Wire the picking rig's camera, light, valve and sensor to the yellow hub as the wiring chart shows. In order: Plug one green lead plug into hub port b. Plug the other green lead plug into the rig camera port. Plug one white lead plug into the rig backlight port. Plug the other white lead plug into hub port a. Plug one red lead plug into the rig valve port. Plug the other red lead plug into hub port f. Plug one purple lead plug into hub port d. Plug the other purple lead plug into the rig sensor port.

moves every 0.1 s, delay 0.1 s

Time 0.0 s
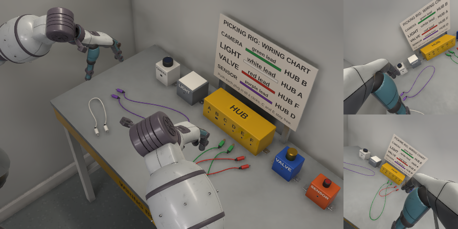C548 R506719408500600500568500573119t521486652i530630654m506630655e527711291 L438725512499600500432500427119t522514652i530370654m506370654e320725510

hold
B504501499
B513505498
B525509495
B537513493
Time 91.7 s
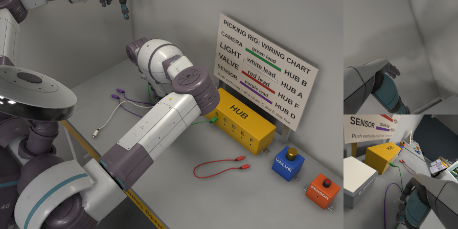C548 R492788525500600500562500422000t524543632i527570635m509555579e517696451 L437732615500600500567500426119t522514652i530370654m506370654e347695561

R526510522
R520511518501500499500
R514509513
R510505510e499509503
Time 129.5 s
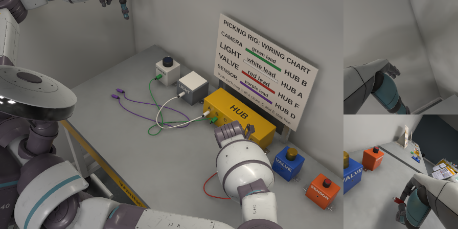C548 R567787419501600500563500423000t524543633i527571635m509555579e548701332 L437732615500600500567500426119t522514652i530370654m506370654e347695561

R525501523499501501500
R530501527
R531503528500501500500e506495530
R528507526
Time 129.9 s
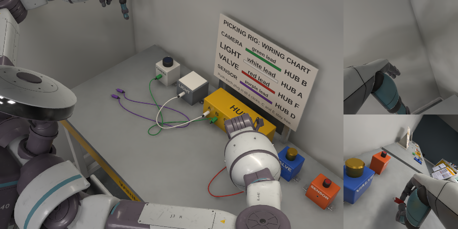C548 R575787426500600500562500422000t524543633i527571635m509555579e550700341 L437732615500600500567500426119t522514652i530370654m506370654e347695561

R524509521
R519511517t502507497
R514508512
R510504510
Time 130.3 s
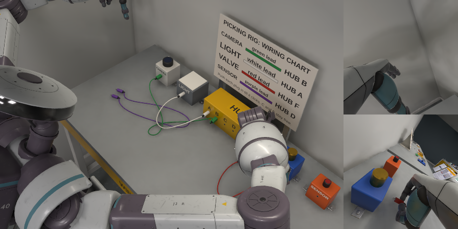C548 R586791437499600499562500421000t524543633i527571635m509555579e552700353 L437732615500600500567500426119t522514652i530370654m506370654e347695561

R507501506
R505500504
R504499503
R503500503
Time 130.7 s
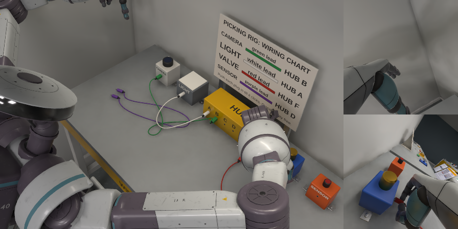C548 R591792440500600500562500421000t524543632i527571635m509555579e553701356 L437732615500600500567500426119t522514652i530370654m506370654e347695561

R503500503
R503500502
hold
R501500501
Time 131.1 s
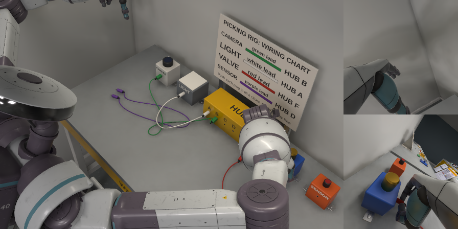C548 R592792441500600500562500422000t524543632i527571635m509555579e553701358 L437732615500600500567500426119t522514652i530370654m506370654e347695561

hold
hold
R501500501500501500500t503509497i502492496
R502500502500502500500t504515494i503486493m500500501
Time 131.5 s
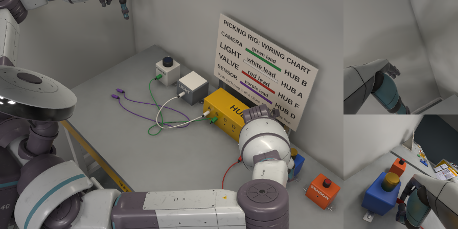C548 R592792442500600500562500422000t524543632i527571635m509555579e553701358 L437732615500600500567500426119t522514652i530370654m506370654e347695561

R503500503500503500500t504516493i503485492
R504500504500503500500t504516493i503483491
R504500504500503500500m500500499
R504500504500503500500
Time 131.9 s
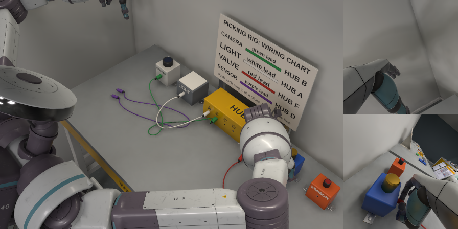C548 R592792442500600500559500419000t523545632i527571635m509555580e553701359 L437732615500600500567500426119t522514652i530370654m506370654e347695561

R504501505500503500500t505516492
R505501505
R506501506
R506501506
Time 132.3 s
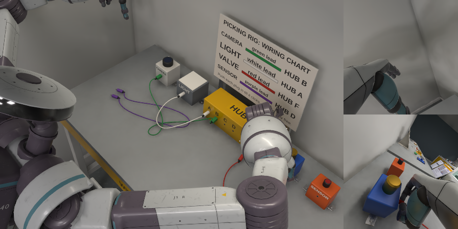C548 R593792443501600500556500417000t522545632i527571636m509555579e553702361 L437732615500600500567500426119t522514652i530370654m506370654e347695561

R505501505
R506501505
R506501506e500497508
R507501507t505516492
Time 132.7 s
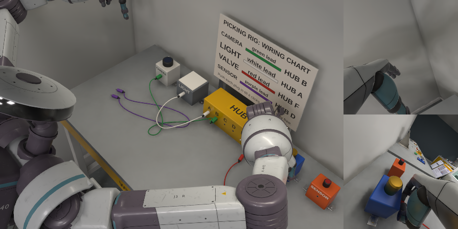C548 R594792443501600500556500417000t521545632i527571636m509555579e553702362 L437732615500600501567500426119t522514652i530370654m506370654e347695561

R507501507
hold
R504502504
hold
hold
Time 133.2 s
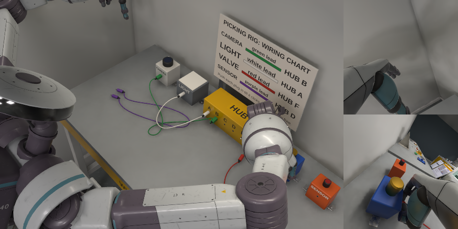C548 R595792444501600500556500417000t519546632i527571636m509555579e553701363 L437732615500600501567500426119t522514652i530370654m506370654e347695561

hold
R503501503t504508496i502491495
R501501502t500499500i500499500
R501501502i500501500
R501499501t500499500
R498491499t500499500i500500499
R494481495t500499500i500500499
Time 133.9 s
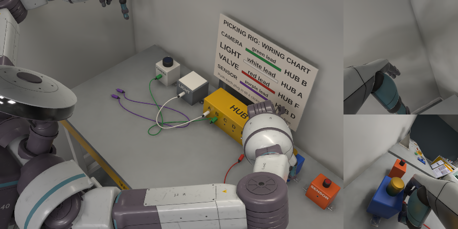C548 R595792445501600500556500417000t519544632i527573636m509555579e553701362 L437732615500600500567500426119t522514652i530370654m506370654e347695561

R484472487t500495500i499504499m500500501
R474467481500498501500t503491501i499508500m500499507
R464467487500495501500t504493501e493483475
R458470500499491501500t504496501m500500507
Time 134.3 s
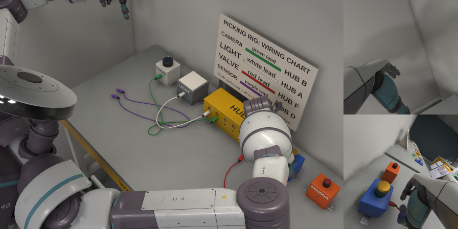C548 R590783441501600500556500417004t519541632i526576635m509555579e552697354 L437732615500600500567500426119t522514652i530370654m506370654e347695561

R456474515499489501500m500500507
R457478526499489501500m500500506
R463481535499489501500t501500500m500500504e498482527
R470486540499489501500
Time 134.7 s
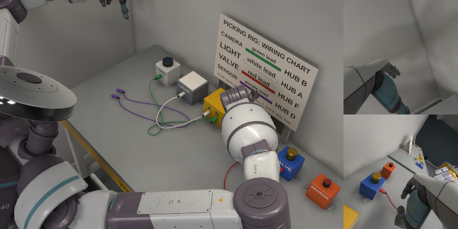C548 R570769444501600500568500427012t523535633i526581636m509554591e550690353 L437732615500600500567500426119t522514652i530370654m506370654e347695561

R483503539499489501500m500500501
R495523533500489501500
R502541521500489501500
R502548510500490500500
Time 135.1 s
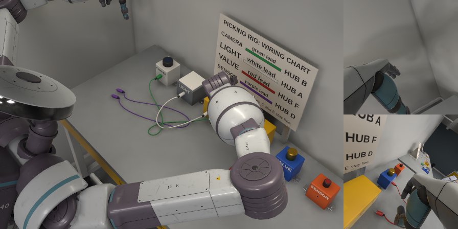C548 R562770460500600499579499439012t524535633i526581636m509554592e550688367 L437732615500600500567500426119t522514652i530370654m506370654e347695561

R501546502501492500500e505519504
R500538500501495500500e504515501
R499529500e503512503
R499522500e502508503
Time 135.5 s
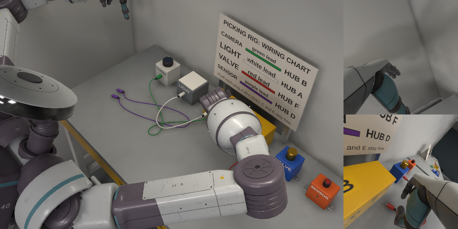C548 R563789462500600498586499449012t524535633i526581636m509554592e552695371 L437732615500600500567500426119t522514652i530370654m506370654e347695561

R500512500e501505502
hold
hold
hold
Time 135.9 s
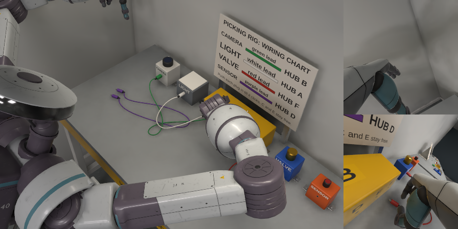C548 R562795462500600498586499449012t524535633i526581636m509554592e553698372 L437732615500600500567500426119t522514652i530370654m506370654e347695561

hold
hold
hold
R501502500501499500500
R501504500501498500500
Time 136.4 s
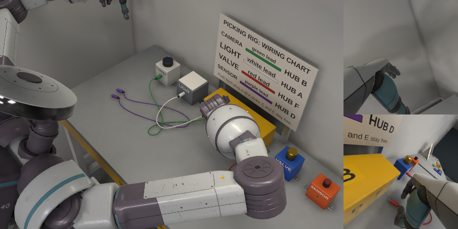C548 R562794462500600499586499449012t524535633i526581636m509554592e553698372 L437732615500600500567500426119t522514652i530370654m506370654e347695561

R500506500
R500506501500498499500
R501505501501498499500
R501505501501498500500
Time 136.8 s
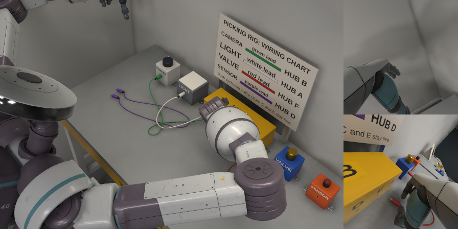C548 R563797463501600500588499452012t524535633i526581636m509554592e553699371 L437732615500600500567500426119t522514652i530370654m506370654e347695561

R501505501
R501505501
R501505501
R501505502
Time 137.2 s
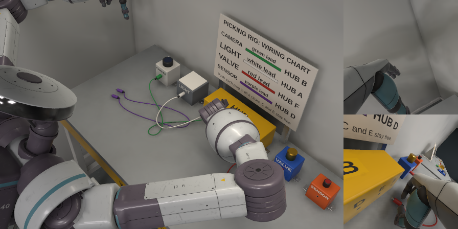C548 R563799463500600500588500453012t524535633i526581636m509554592e553700371 L437732615500600500567500426119t522514652i530370654m506370654e347695561

R501505501
R500505501
R500506500
R500506500
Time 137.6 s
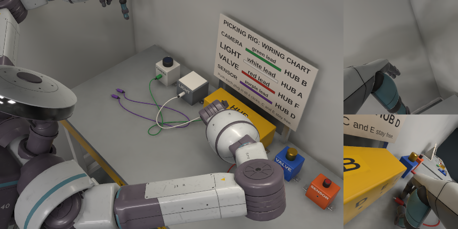C548 R563801464500600500588500453012t524535633i526581636m509554592e553701372 L437732615500600500567500426119t522514652i530370654m506370654e347695561

R500506500
R500499500
Ri500501501
hold
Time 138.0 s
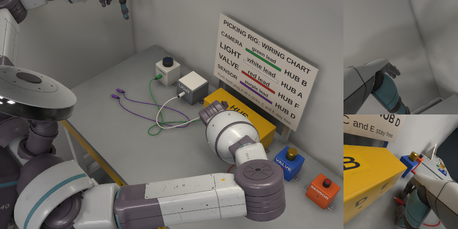C548 R563801463501600501588500453012t524536633i526581635m509554592e554702372 L437732615500600500567500426119t522514652i530370654m506370654e347695561

hold
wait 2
Rt500503500i500497500
Rt500505500i500495500
Rt500504500
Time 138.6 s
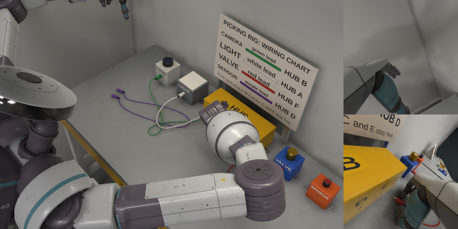C548 R563801463500600500588500453011t524536633i526580635m509554592e554702372 L437732615500600500567500426119t522514652i530370654m506370654e347695561

Ri501495500
Rt500502500i501495500
Rt500502500i501495500
Rt500503500i500495500
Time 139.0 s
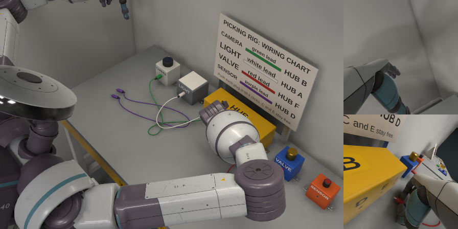C548 R563801463500600500588500453003t524541633i527574635m509554592e554702372 L437732615500600500567500426119t522514652i530370654m506370654e347695561

R500501500t500499500i500499500
Rt500502498i500498498m500500499
Rt501506497i501495497m500499496
R500501500t501508496i501493496
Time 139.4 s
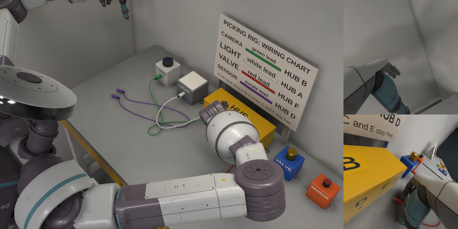C548 R563801463500600500588500453002t524541633i527571635m509554592e554702372 L437732615500600500567500426119t522514652i530370654m506370654e347695561

R500501500t501507497i501494497m500500496
Rt501508497i501493497m500500496
R500502500m500500496
Rm500500496
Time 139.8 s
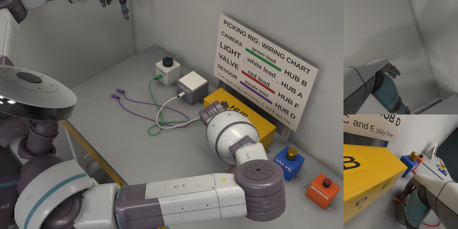C548 R563802463500600500588500453000t524542632i527570634m509554588e554702372 L437732615500600500567500426119t522514652i530370654m506370654e347695561

R500501500m500500496
hold
Rm500501497
hold
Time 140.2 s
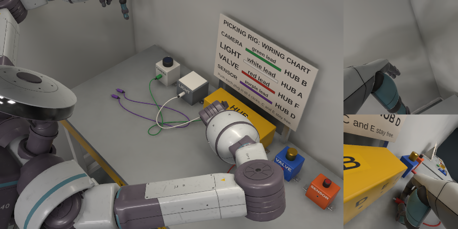C548 R563802463500600501588500453000t524543632i527570634m509554582e554702372 L437732615500600500567500426119t522514652i530370654m506370654e347695561

hold
R500490500m500501498
R500477500
R500464500500503500500
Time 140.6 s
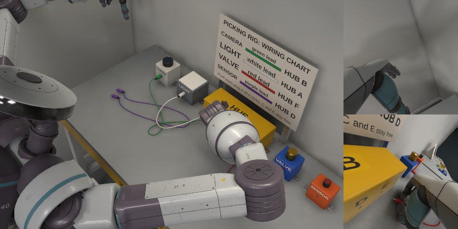C548 R563800463500600500588500453000t524543632i527570635m509555580e553701372 L437732615500600500567500426119t522514652i530370654m506370654e347695561

R499455500500506500500
R497450498500508500500e494475496
R495449496500509500500
R490451491499509500500
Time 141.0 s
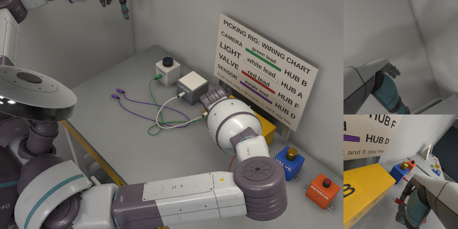C548 R563783463501600501584500446000t524543632i527570635m509556578e552694369 L437732615500600500567500426119t522514652i530370654m506370654e347695561

R483459485499509500500
R474482478499509500500
R468507473499510500500e500500490
R470526475499510501500e502507496
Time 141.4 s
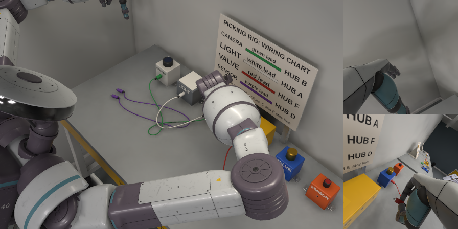C548 R556767457501600501577500436000t524543632i527570635m509556578e550687365 L437732615500600500567500426119t522514652i530370654m506370654e347695561

R475534481499509501500
R482536487499507501500
R487532491500506501500
R491525494500505500500
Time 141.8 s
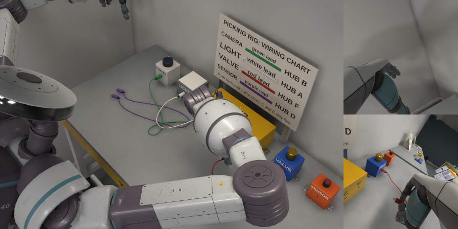C548 R545779448502600501568499427000t524543632i527570635m509556578e551692364 L437732615500600500567500426119t522514652i530370654m506370654e347695561

R494518495500504500500
R497509497
R499503499
hold
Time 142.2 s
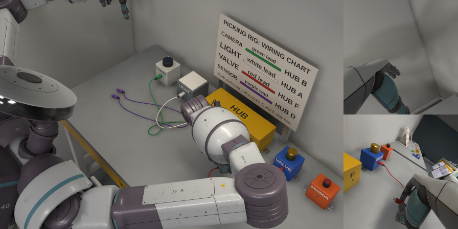C548 R542787446502600501564500423000t524543632i527570635m509556578e552696365 L437732615500600500567500426119t522514652i530370654m506370654e347695561

hold
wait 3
R508500507
R517500515e499496512
R525500522499500501500
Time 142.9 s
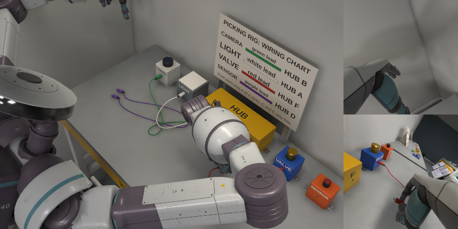C548 R543787447501600501563500423000t524543632i527570635m509556578e552696366 L437732615500600500567500426119t522514652i530370654m506370654e347695561

R531500527
R533503528500501500500
R531506527
R525509522
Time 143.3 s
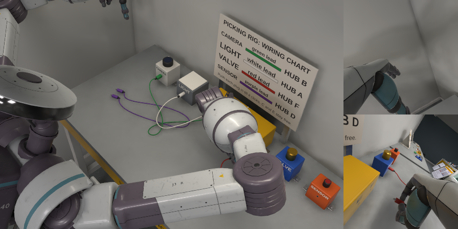C548 R555788458500600499563500422000t524543632i527570635m509556578e552697374 L437732615500600500567500426119t522514652i530370654m506370654e347695561

R519511518e499503518
R515508513e499502513
R511503510
R507501506
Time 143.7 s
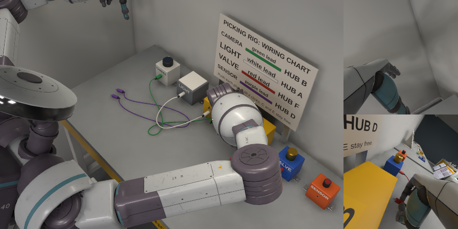C548 R564792466500600499563500422000t524543632i527570635m509556578e552699382 L437732615500600500567500426119t522514652i530370654m506370654e347695561

R505500505
R504500503
R503500503
R502501503
